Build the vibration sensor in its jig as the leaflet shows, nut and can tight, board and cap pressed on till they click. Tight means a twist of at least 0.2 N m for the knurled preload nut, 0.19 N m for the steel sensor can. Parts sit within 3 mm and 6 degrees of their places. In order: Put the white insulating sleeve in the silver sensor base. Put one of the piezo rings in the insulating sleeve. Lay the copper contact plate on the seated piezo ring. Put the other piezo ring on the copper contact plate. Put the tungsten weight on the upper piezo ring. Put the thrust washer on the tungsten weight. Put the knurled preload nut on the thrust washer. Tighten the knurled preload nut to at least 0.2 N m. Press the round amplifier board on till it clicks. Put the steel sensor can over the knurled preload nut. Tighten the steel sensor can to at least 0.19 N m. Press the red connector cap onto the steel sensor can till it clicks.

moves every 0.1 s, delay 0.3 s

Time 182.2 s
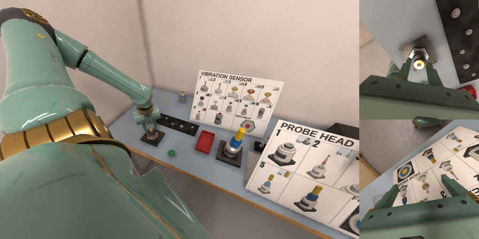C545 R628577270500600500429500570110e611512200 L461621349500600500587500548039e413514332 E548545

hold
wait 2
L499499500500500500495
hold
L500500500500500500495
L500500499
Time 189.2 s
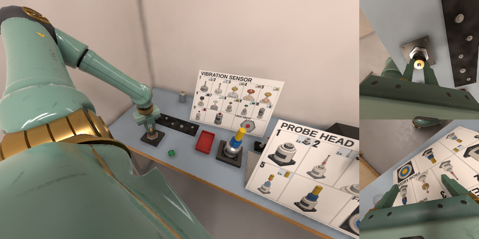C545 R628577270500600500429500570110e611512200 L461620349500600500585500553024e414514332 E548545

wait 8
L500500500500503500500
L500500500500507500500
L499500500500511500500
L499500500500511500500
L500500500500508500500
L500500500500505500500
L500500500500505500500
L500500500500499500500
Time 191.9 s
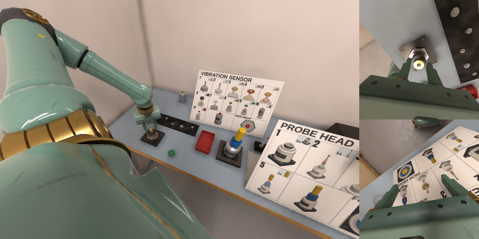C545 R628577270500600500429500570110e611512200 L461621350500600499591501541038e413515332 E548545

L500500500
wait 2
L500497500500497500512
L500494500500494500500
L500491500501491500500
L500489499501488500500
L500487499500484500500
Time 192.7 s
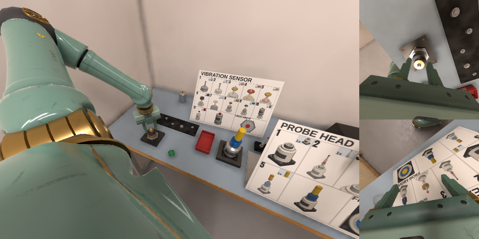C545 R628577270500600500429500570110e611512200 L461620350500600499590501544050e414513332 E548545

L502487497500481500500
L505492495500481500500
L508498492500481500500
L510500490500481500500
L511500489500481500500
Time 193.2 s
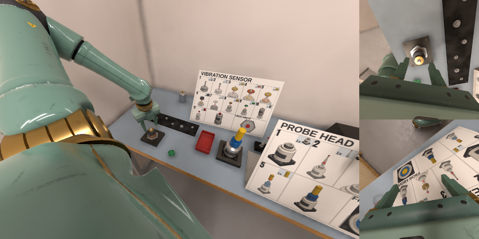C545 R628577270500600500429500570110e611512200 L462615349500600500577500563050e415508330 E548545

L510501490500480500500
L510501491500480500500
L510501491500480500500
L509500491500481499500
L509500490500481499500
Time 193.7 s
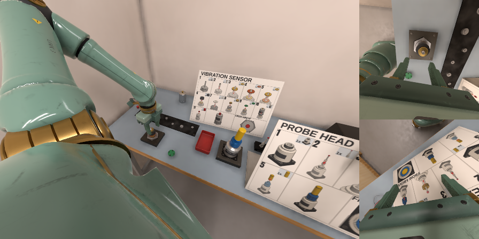C545 R628577270500600500429500570110e611512200 L467614344499600500551500586050e419507332 E548545

L509501491500481500500
L509502491500480500500
L509503491500480500500
L509504491500480500500
L509505491500481499500
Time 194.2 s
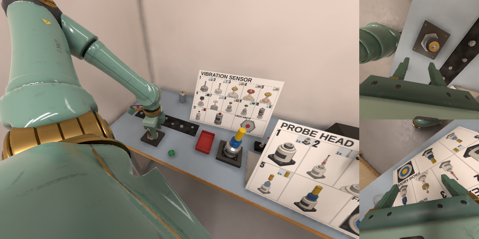C545 R628577270500600500429500570110e611512200 L472615340499600500517500598050e422507335 E548545

L509505491499481499500
L509505491499481499500
L510506491500480500500
L510505492500481500500
L509505492500481500500
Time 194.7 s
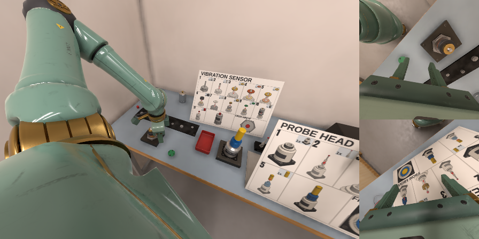C545 R628577270500600500429500570110e611512200 L477617335500600500482500598050e426510338 E548545

L508506491500480499500
L508507490500480499500
L508506490500481500500
L508506490500481500500
L509506491500481499500
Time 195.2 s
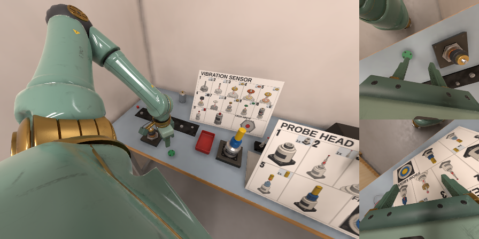C545 R628577270500600500429500570110e611512200 L482621331500600500445500584050e433515343 E548545

L507510492500481499500
L506514494500482500500
L505514495500485500500
L504512496500488499500
L503509496500490499500
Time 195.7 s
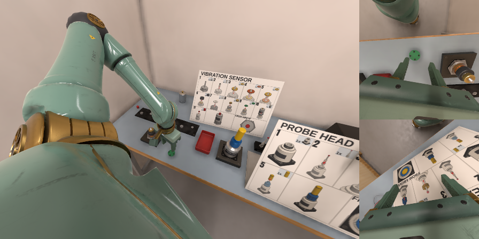C545 R628577270500600500429500570110e611512200 L486624327500600500422500563050e439518346 E548545

L502506496500492499500
L502503497500495500500
L501502498500497500500
hold
hold
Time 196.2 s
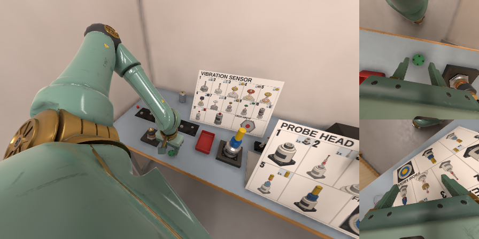C545 R628577270500600500429500570110e611512200 L489630325500600500410500544050e445523349 E548545

hold
hold
hold
L500500500
L500502500
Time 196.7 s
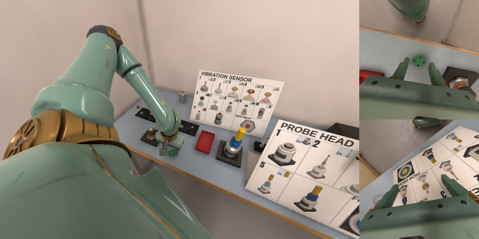C545 R628577270500600500429500570110e611512200 L489631324500600500409500542050e445524349 E548545

L500504500
L499504500499500500500
L499504501
L499505501
L500505500
L500504500
L500503500
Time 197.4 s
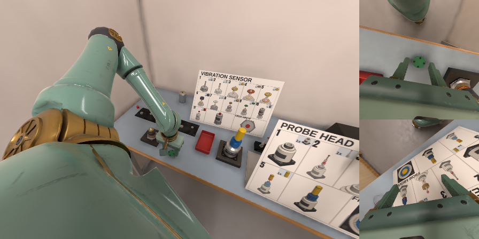C545 R628577270500600500429500570110e611512200 L489633324500600499409501542050e446525349 E548545

L500502500
L500502500
hold
L500501499
hold
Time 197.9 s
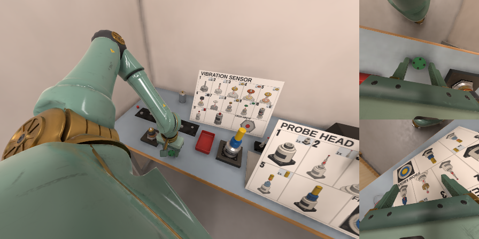C545 R628577270500600500429500570110e611512200 L489635325500600499409501542050e447526350 E548545

hold
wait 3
L499500500500500500492
hold
hold
L500499500500500500492
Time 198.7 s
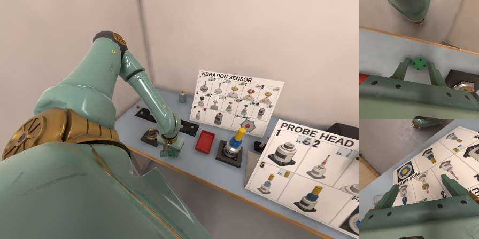C545 R628577270500600500429500570110e611512200 L489636325500600499409501542050e447527350 E548545

hold
L500500500500500500492
hold
L500500499500500500492
L499499499
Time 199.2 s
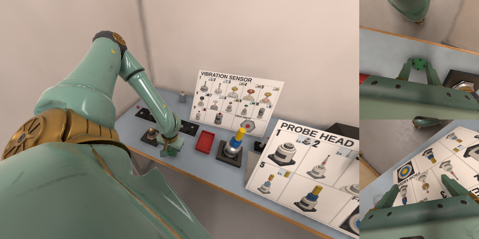C545 R628577270500600500429500570110e611512200 L489636325500600499409501542035e447527350 E548545

hold
hold
L500500500
hold
hold
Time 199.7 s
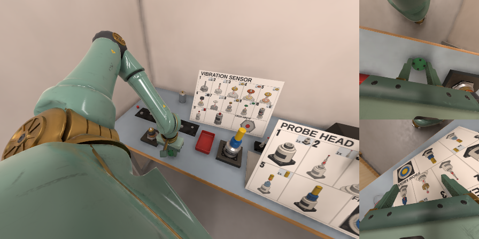C545 R628577270500600500429500570110e611512200 L489636325500600499409501542035e447527350 E548545

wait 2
L500495500e495499499
L500490500
L500484500
L498480500
L494477505
L490476510
L488475511501501500500
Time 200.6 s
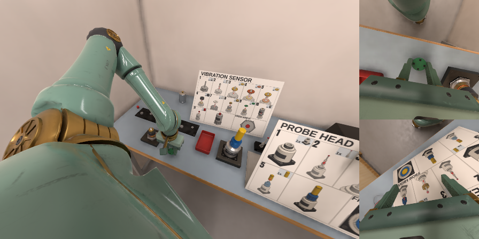C545 R628577270500600500429500570110e611512200 L489630325501600499409501542035e443523348 E548545

L487477511
L485479513
L482483516
L480487519
L478489520500501501500
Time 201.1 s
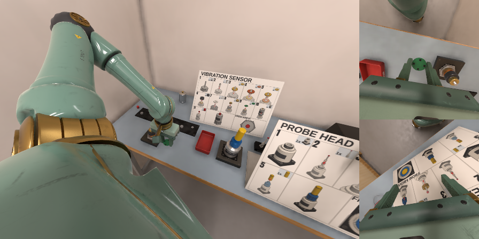C545 R628577270500600500429500570110e611512200 L484619330501600500410501543035e431517343 E548545

L478489520
L479490519
L479494519
L480498519
L482501517
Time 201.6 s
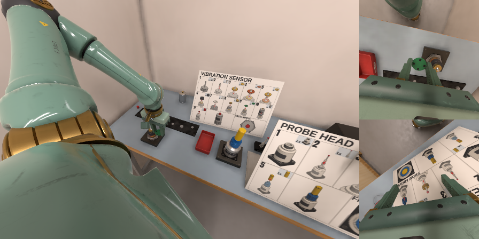C545 R628577270500600500429500570110e611512200 L473612339501600499410501544035e420509334 E548545

L486501514
L489501510
L491501508
L494501505
L496501503
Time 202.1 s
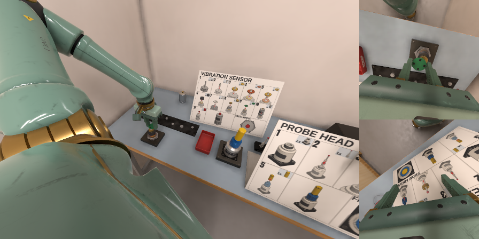C545 R628577270500600500429500570110e611512200 L464612348501600499410501544035e417505330 E548545

hold
hold
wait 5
L500500499
L501501499
L501502499
